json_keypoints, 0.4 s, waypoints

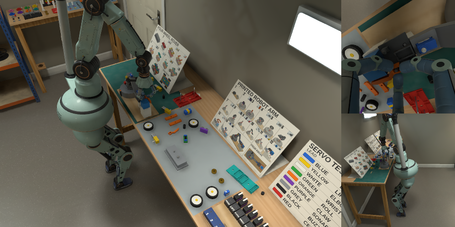R 218 -213 954, -7 -2 -100, 85 53 -7, 14, tips 0 -17 132, 11 5 130, -14 8 133. Base. Camera -229 -1352 2008, 34 63 -70, 88 -48 -1
{"arm": {"points": [226.5, -210.4, 1074.1, 203.3, -222.4, 955.7, 232.4, -204.2, 953.1], "thumb": [0.0, -17.2, 131.9], "index": [10.7, 4.9, 130.3], "middle": [-14.3, 8.5, 132.6]}, "base": [0.0, 0.0, 0.000]}

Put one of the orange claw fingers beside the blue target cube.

{"arm": {"points": [225.6, -209.9, 1075.6, 199.7, -223.6, 957.5, 234.3, -202.1, 954.5], "thumb": [0.0, -19.7, 131.9], "index": [14.7, 7.8, 130.8], "middle": [-16.8, 10.0, 132.6]}, "base": [-0.1, -0.1, 0.000]}
